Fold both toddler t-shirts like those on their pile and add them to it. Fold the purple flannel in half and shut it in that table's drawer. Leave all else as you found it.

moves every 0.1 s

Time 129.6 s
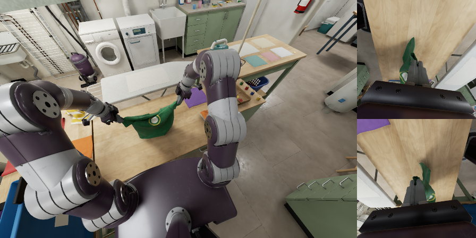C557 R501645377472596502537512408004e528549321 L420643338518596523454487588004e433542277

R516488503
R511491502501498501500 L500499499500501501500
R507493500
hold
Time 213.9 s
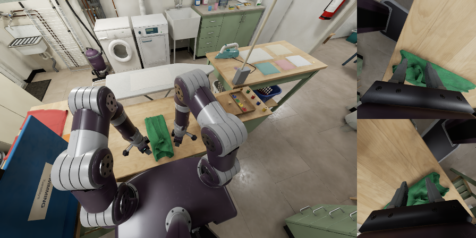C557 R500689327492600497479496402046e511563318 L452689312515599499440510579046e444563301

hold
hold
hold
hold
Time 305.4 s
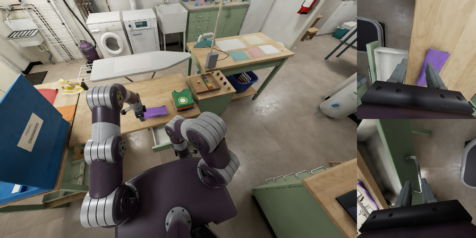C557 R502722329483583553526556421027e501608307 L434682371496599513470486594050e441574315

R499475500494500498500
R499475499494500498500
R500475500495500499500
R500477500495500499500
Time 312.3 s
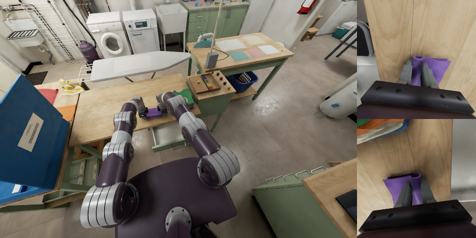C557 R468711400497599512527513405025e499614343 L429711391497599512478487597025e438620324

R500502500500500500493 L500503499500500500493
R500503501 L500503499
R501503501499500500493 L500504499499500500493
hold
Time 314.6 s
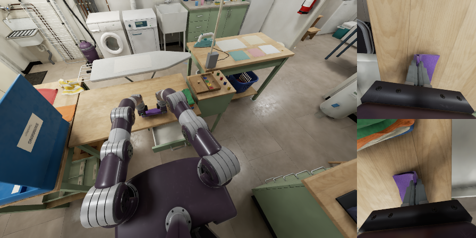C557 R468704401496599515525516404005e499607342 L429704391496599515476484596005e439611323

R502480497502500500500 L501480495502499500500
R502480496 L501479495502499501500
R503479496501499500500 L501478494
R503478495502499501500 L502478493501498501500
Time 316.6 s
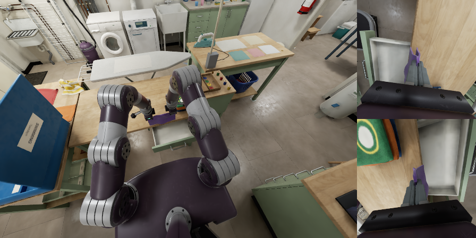C557 R487684382492597523529525408005e508570335 L449685370493597523471476592005e452573314

R521506490 L519507488
R520508491 L519508490
R519509492 L518509491
R517509494 L516509492
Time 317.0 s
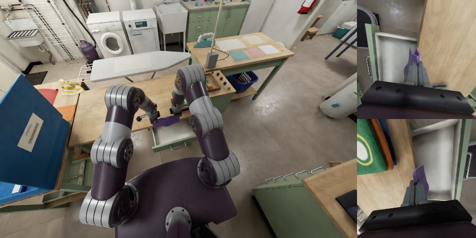C557 R495688379492597523529524408005e512570336 L457688367493597523470476592005e457574315

R515509496 L514510493
R513511497 L512512495
R511513498 L511514497
R511517500 L510518498
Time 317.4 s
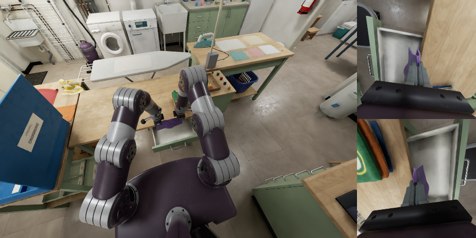C557 R501693378492597523529524408005e514573339 L463693365493597523471476592005e461578316

R510519501e506520503 L509520498e504511505
R509519500e506521500 L509520499e505510503
R508517499e505519500 L507518498e507517505
R506512500e503514502 L505514499e505514504
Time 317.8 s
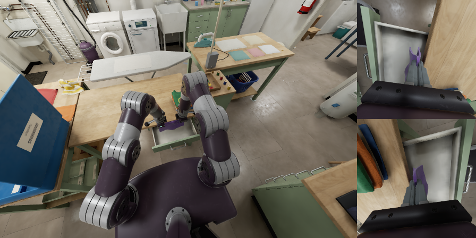C557 R505701378492597523529524408005e517580340 L466701365493597523470476593005e464584318

R504509500 L503510498
L501505498
hold
hold
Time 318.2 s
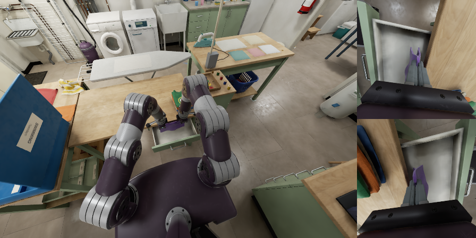C557 R506704378492597523529524408005e517582341 L467704365493597523471476593005e464587319

hold
hold
R500499500 L499499499
hold
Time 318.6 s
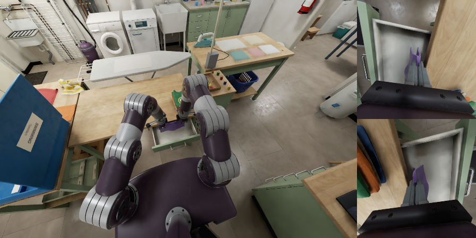C557 R506704378492597523529524408005e517582341 L467704365493597523471476592005e464587319

hold
hold
hold
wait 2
R500500501501500500500 L498501500501500500500
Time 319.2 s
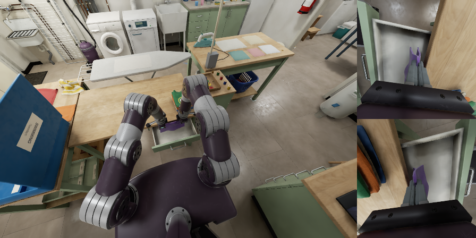C557 R506704378492597523529524408005e517582341 L467704365493597523470476592005e464587319

R499502503502500500500 L498503502502500501500
R499505505503500500500 L497505504503499501500
R499507506503500500500 L496507505503499501500
R499508507503500501500 L496509506503500501500
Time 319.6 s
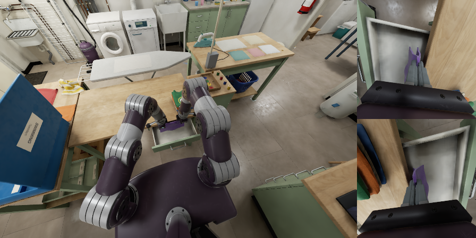C557 R505706380492596526529527408005e518586340 L467706367492596526471473592005e464589319

R499509507503500501500 L496510506
R499510506 L496510504
R500510504 L497510502501499500500
R500510502 L498511500
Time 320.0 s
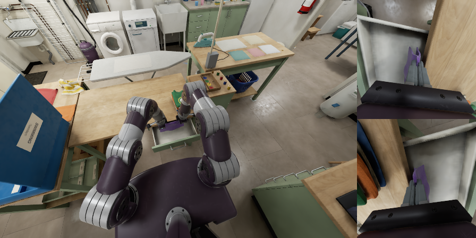C557 R504711382491596527529529409005e517591341 L466711369492596527471471591005e464594321

R500509501 L498510500
R502508497500500499500 L499509496
R503507493499500499500 L500508492499500500500
R504505488 L502506488
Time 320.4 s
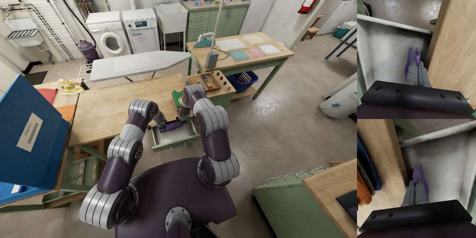C557 R505714381491596527529528408005e517595340 L466715369492596527471472591005e464597321

R505505484499500499500e503505491 L503506484499500500500e502502501
R506505484499500499500 L503505482499499500500
R506506484 L503506482498499500500
R505506486498500499500 L502506483498500500500
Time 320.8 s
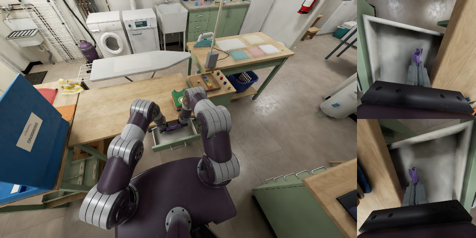C557 R507717376492596525529527408005e518596337 L468717363492596525470474592005e466597321

R504507488 L501507485498500500500
R504507489498500499500 L501508487498499499500
R504508489498500499500 L501509487497499499500
R504508489497500499500 L501508487497500500500
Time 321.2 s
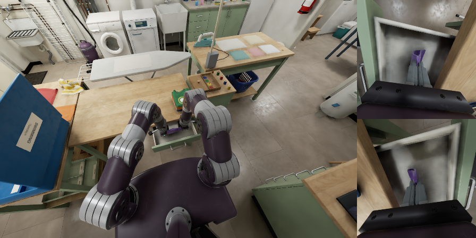C557 R508720371493597522529523407005e519598337 L469720359493597522470477593005e467599321

R503507490 L501507488497500500500
R503507491498500499500 L501507488
R503507491498500499500 L501508489498500499500
R503507492497500499500 L501508490497500499500
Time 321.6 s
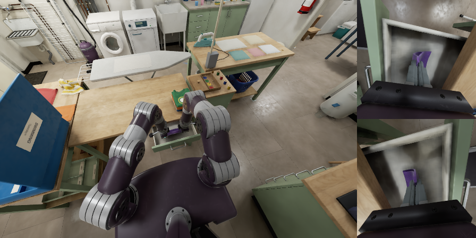C557 R509723368494598519530520407005e518600337 L470723355494598519470480593005e468601321

R503508492497500499500 L500508489
R503508492 L500508490497499500500
R503508492498500499500 L501508490497499499500
R503507493497500499500 L501508490497500499500
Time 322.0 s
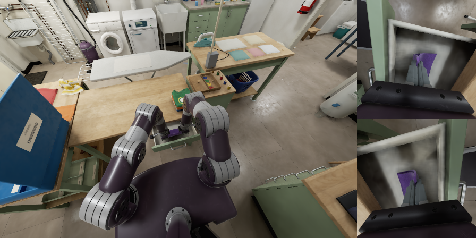C557 R510727365495599516530517406005e518603338 L471727352495599516470483594005e469604321

R502507494497500499500 L500507491497500499500
R502507494498500499500 L500507491
R502506494498500499500 L500506493497499499500
R502506495498500499500e499505506 L499506493
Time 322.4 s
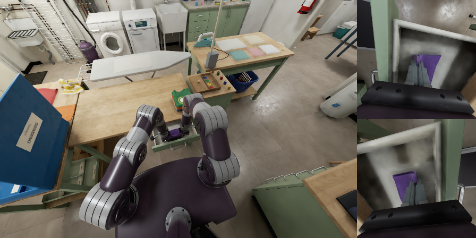C557 R511730363496599513530513406005e518606338 L472730350496599513470487594005e469607321

R502506495498500499500e499505508 L499506493498500500500
R502506496498500499500e499506506 L499506494498500500500
R502505496498500499500e500506505 L500506494498500500500
R501504497e500504505 L499506494497500499500
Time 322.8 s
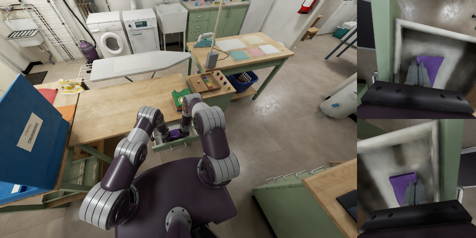C557 R511733361497599510530511405005e518608341 L473733349496599511470489595005e469609322

R501504498498500499500e499504505 L499506495
R501503499
hold
hold
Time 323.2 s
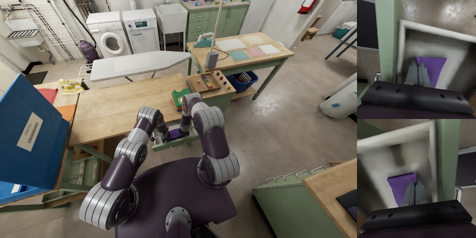C557 R511733362497600509530509405006e517608342 L473733349498600509470490595006e469610322

hold
R501502498499500500515 L498502498499500500514
R501501498499500500510 L498501497499500500510
R501499498 L499500497
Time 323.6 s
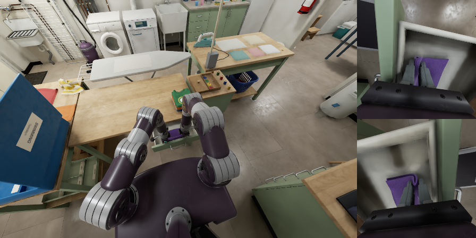C557 R512734361497600508530509405016e517608342 L472734348498600508470491595016e468610322

R500496498500500500504 L500497498500500500504
L500496498
R500497499501500500506 L500497498501500501504
R500497499e499497503 L500497498
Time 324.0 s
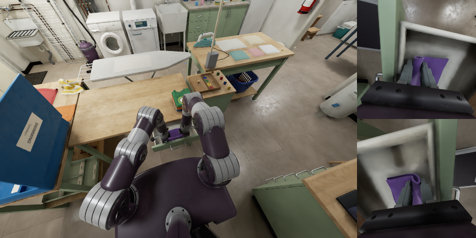C557 R512733361497600509530510405024e517607342 L473733348497600509470491595024e469609322

R500496498502500500500 L500497498501500500500
R500495498 L499496498502499500500
R500495497502500500500 L499495497
R500493498502500501500 L500493496502500501500
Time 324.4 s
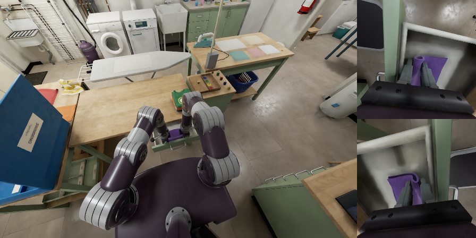C557 R512732360497599511530512405024e517606342 L473732347497599511469489594024e469609321

R500492498 L500492496502500501500
R501491497501500500500 L500491496502500501500
R500491497502500500500 L500490496502500500500
R500490497 L500490496502500500500
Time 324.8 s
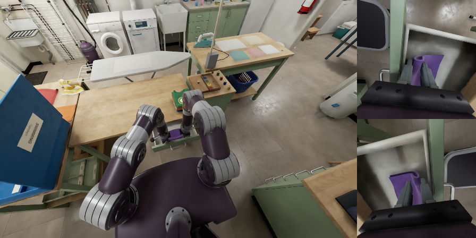C557 R512729359496599514530514406024e517603342 L473729347496599513469486594024e470605320

R500489498501500501500 L500489496
R501488497501500501500 L499487496502500501500
R501486497502500501500 L499486495
R501485497502500500500 L499486495501500501500
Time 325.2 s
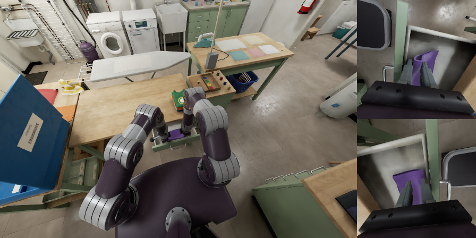C557 R513723359495599516530517406024e518598341 L473724346495599516470483594024e470601317

R501484498502500500500 L498485495501500501500
R502481498 L498482495502500500500
R504478497502500501500 L497478494502500500500
R505476496502500501500 L496476493502500501500
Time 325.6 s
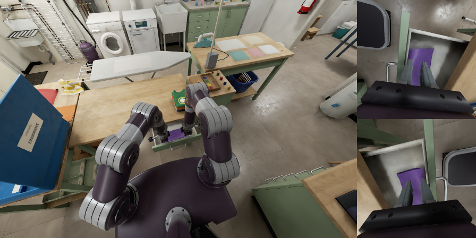C557 R514716358494598518530519407024e520591339 L472716344494598518470481593024e470594314

R506475496502500500500 L495475493502500501500
R505479497502500500500 L496480494502500501500
R503486498502500501500 L497486495502500501500
R501493499 L498493497
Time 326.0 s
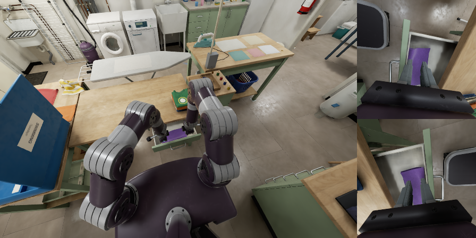C557 R516708357493597521530522407024e522583337 L471708343493597522470477593024e468587309

R500497499501500500500
hold
hold
hold
hold
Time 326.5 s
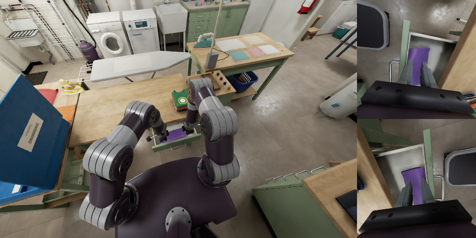C557 R516708357493597522530523407024e522583336 L471708343493597521470478593024e468586308

R500499497 L499503502499500499496
R501499496501500500500 L498509506497500499492
R501499494502500500500 L497516511496500499500
R501499491 L498521514496500499496
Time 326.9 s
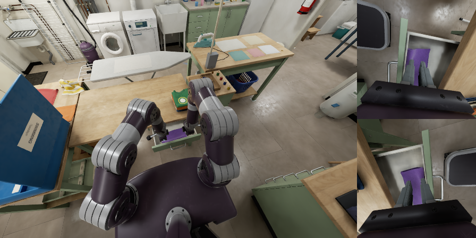C557 R516708356493597523530524408024e522583336 L470712345494598518470481594016e468589315

R501499489502500501500 L498522514497500499500
R502499488502500501504 L498522512497500499500
R501499488 L498520510497500498500
R500500489501500500500 L499520507497500498500
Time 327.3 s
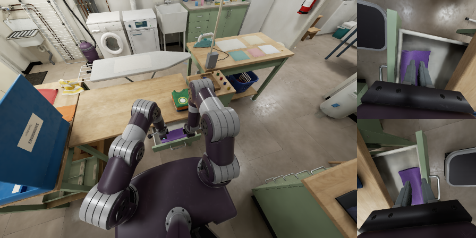C557 R517708352492596525529526408028e522583335 L469722350495599512470487594012e467598321

R500501489501500500500 L499519506498500498500
R500501489502500500500 L499517505498500499500
R499501488502500501500 L499515503498500499500
R499501488 L499512502498500499500
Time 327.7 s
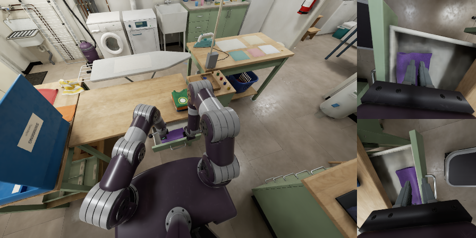C557 R517708347491596527529529409028e521584334 L469729352497600508469492595012e465607322

R498501488501500501500 L499510500
R498502488502500500500 L499508500499500500500
R498502489502500500500 L499506499
R498503489502500500500 L500505499499500499500
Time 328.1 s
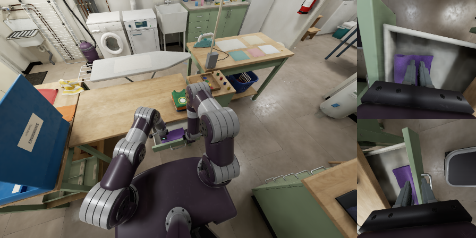C557 R517709343491595529529531409028e520586333 L469733353497600506469494595012e465612323

R498502491 L500504499
R498502493501500501500 L500502500
R499501496501500501500
hold
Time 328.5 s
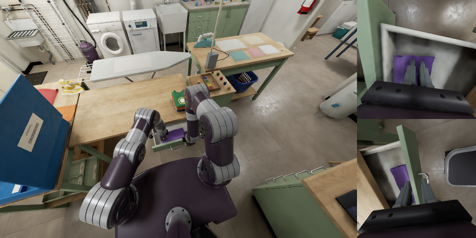C557 R516711340490595531529533410028e519588332 L469735353498600505469495595012e464613323

R500499499
hold
L499500499
hold
L500501499
L500502499
hold
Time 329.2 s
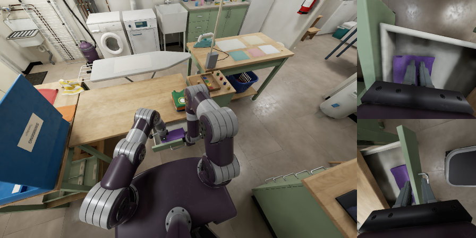C557 R516711340490594531529533410028e518588333 L469735353498600505469495595012e464614323

L499501500
L499501501
L499501502
L498501503
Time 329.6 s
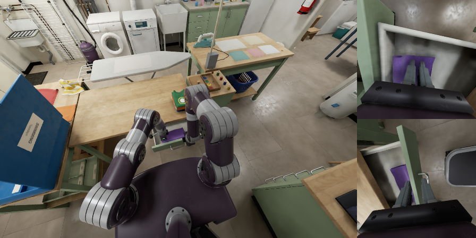C557 R516711341490594531529533410028e518588333 L469735354498600505469495595012e464614323

L498501504
L498500505
L498500505
L498501504
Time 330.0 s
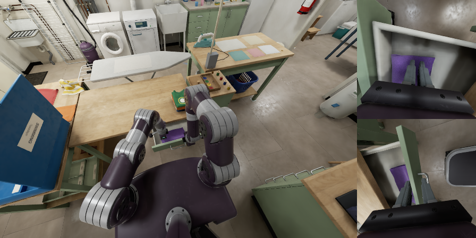C557 R516711341490594531529533410028e518588333 L468735356498600505469495595012e463615323

L498501503
L498500502
L499498500
L500495499501500500500
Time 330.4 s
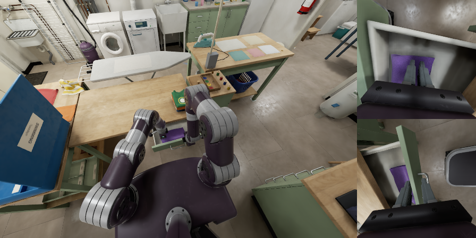C557 R516711341490594531529533410028e518588333 L468735357498600505469495595012e463615323

L500491499
L499487499502500501505
L499484498502500501500
L499482497502500501500
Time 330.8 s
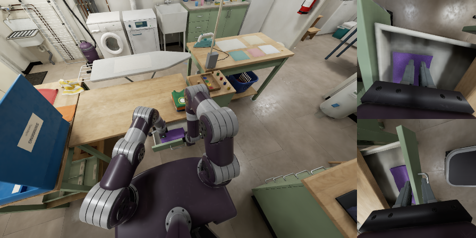C557 R516711340490594531529533410028e519588332 L468730356498600508469492595017e463610323

L498481496502500501500
L497480496502500501500
L496480495502500501500
L496481495502500501503
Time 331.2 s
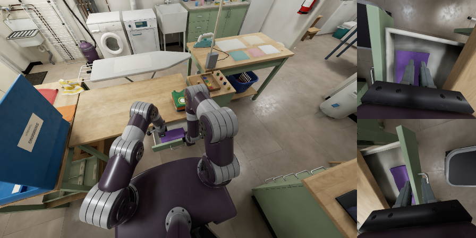C557 R516711340490594531529533410028e519588332 L467722355496599511469489595017e464601322

L497485495502500501500
L498490497502500500500
L499495497
hold
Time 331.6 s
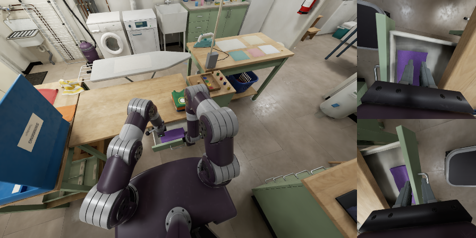C557 R516711340490594531529533410028e519588333 L466718354496599513469486594020e463596322

hold
hold
R499499497501500500500 L498495498501500501500
R497500495 L495491497
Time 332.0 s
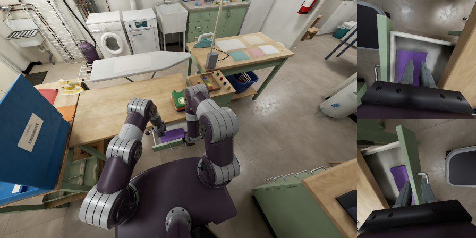C557 R516711340490594532529533410028e518588332 L465717354495599514470485594020e463595321

R495502491502500500500 L492485495501500500500
R493503489502500501500 L489480494501500500500
R492504487502500501500 L486476492
R491504487 L484475491501500501500
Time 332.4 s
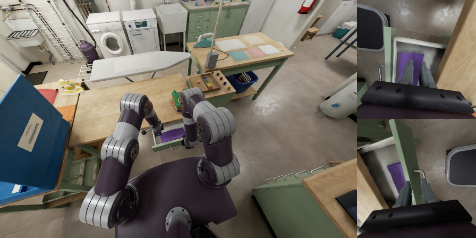C557 R513712336489593534528536411028e514591331 L461709352495599515470484594020e460587320

R491505489502500500500 L483476491502500501500
R491505491 L482478490501500500505
R491507493502500501500 L481480490
R491508495 L481483491500500501505
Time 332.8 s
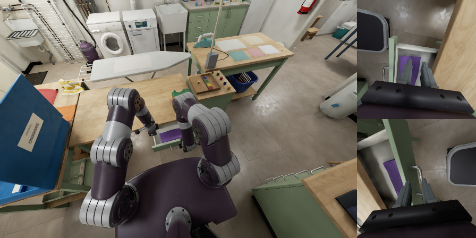C557 R510715333489592536528538412028e507595328 L453699349495598517470483594030e455578317

R491509495 L479484491
R490510496501499500500 L477484490500500500505
R490511496502499500500 L476484489
R491512497502500501500 L475485489500500500505
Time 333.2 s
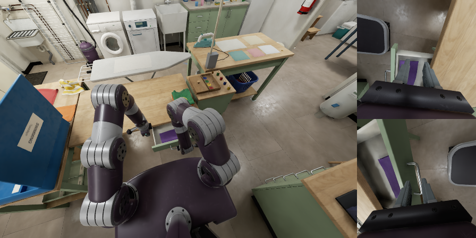C557 R506720331488592538528540413028e502600325 L444693345495598517470482594040e448571313

R493512497 L476487489
R494513497 L478488490500500501505
R495514499501500500500 L479490491
R496514501 L480492490499500500505
